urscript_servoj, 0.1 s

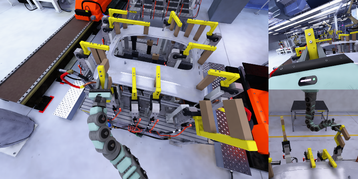R joints -40 -1 6 35 -48 -20 40, 650 181 1426, 100 1 10, 1 -100 0, 30. Torso joints 589. Base. Head 0 60. Camera 286 0 1899, 50 0 -87, 0 -100 0
servoj([-0.6911, -0.0164, 0.1008, 0.6066, -0.8441, -0.3461, 0.6989])
rq_move(186)
set_torso([0.589])
set_base([0.000, 0.000, 0.0000])
set_head([-0.0013, 1.0500])

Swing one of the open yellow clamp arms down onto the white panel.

servoj([-0.6464, 0.0042, 0.1083, 0.5964, -0.7503, -0.3469, 0.6559])
rq_move(253)
set_base([0.000, 0.000, -0.0001])
